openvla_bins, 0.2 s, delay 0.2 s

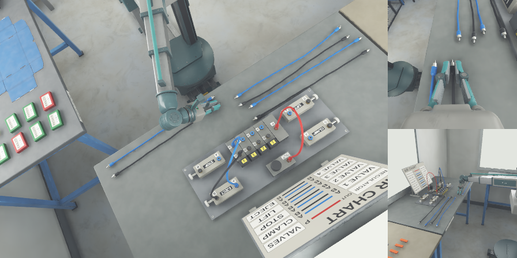R 89 -101 1140, 78 -29 56, 54 76 -36, 12. Base. Camera 1066, -19 -31 -93

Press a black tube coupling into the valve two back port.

127 126 122 126 126 129 0 128 128 128
